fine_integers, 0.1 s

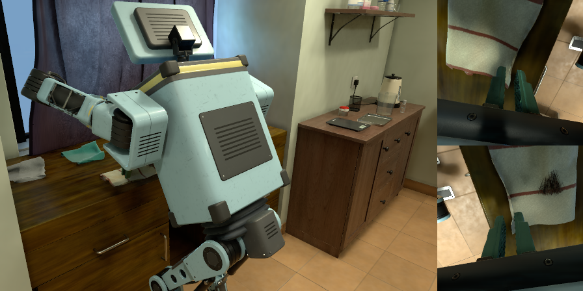R 329 -77 810, 27 0 -96, 96 1 27, 14. L 341 108 812, 28 0 -96, -96 0 -28, 14. Base. Camera -731 745 1399, 63 -69 -36, -73 -69 4
32930,-7683,80985,20620,20818,2874,1387,34126,10791,81156,-20759,20659,-2896,1392,0,0,0

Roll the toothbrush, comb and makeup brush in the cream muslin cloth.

34393,-7158,81804,21023,21072,2082,5387,37377,11040,82675,-22201,19874,-2174,3992,-4,12,2
